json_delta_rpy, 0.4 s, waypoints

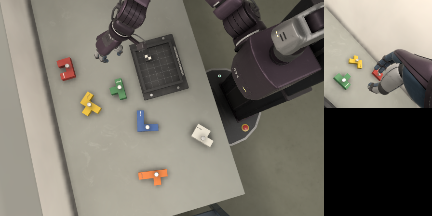R 490 -239 301, 0 0 -100, 100 1 0, 33, tips 12 17 104, 18 62 106, 3 62 105, -7 23 65, -15 26 75. Base. Camera 465 109 1130, -7 -15 -99, -91 40 0

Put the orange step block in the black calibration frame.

{"arm": {"position": {"x": 7.6, "y": 100.3, "z": -21.0}, "rotation": {"roll": 0.0, "pitch": 0.1, "yaw": 17.9}, "thumb": {"thumb_x": 0.0, "thumb_y": 0.1, "thumb_z": 0.0}, "index": {"index_x": 0.0, "index_y": -0.2, "index_z": 0.0}, "middle": {"middle_x": 0.0, "middle_y": -0.2, "middle_z": -0.1}, "ring": {"ring_x": -0.6, "ring_y": 3.8, "ring_z": -8.3}, "little": {"little_x": 1.5, "little_y": -0.9, "little_z": -7.5}}}
